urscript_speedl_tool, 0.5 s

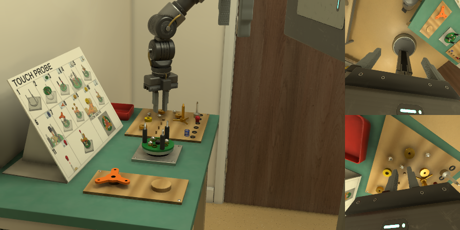R -27 554 1584, 0 100 0, 86 0 51, 25. L 115 140 875, 0 100 0, -18 0 98, 110. Camera 592, 1 34 94, 100 -3 0

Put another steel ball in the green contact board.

speedl(in_tool([0.001, 0.000, 0.033, 0.00, 0.00, 0.00]), a=5) # right
rq_move(198) # right
speedl(in_tool([0.000, 0.000, 0.000, 0.00, 0.00, 0.00]), a=5) # left
rq_move(0) # left
